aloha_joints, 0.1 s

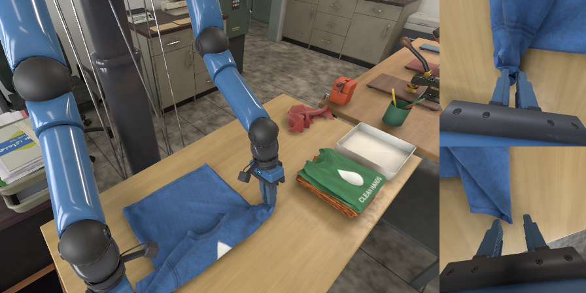R joints 11 32 34 5 -51 72, 626 -305 31, 26 2 -97, 96 8 26, 38. L joints -9 22 51 -4 -59 96, 589 145 30, 25 2 -97, -96 10 -24, 16. Torso joints 836. Base. Camera 872 -259 650, -59 45 -66, 60 80 0
[-0.165, 0.378, 0.889, -0.072, -1.024, 1.668, 0.17, 0.191, 0.555, 0.591, 0.091, -0.894, 1.253, 0.40, 0.836, 0.000, 0.000, 0.000]

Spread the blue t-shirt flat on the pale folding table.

[-0.148, 0.364, 0.942, -0.063, -1.068, 1.619, 0.40, 0.198, 0.522, 0.678, 0.093, -0.941, 1.223, 0.40, 0.836, 0.000, 0.000, 0.000]
